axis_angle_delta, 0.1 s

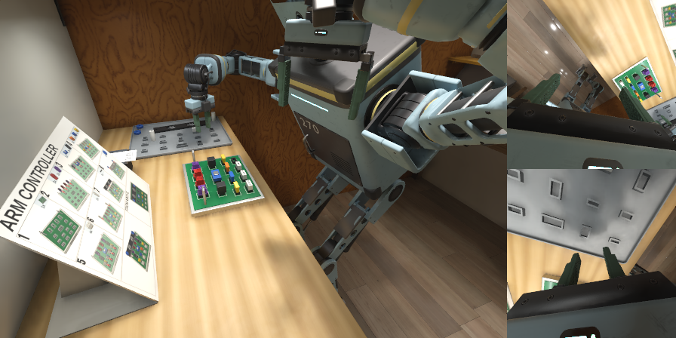R 388 -386 887, -1 0 -100, -92 -39 0, 42. L 354 241 1160, 0 0 -100, 52 -86 0, 110. Base. Camera 630 556 1293, -38 -75 -54, -89 45 0

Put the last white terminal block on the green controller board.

right position: 0.0 -5.2 -0.2; rotation: -0.05 0.00 -1.00 11.0
left position: 0.0 0.0 0.0
base: 0.0 0.0 0.0
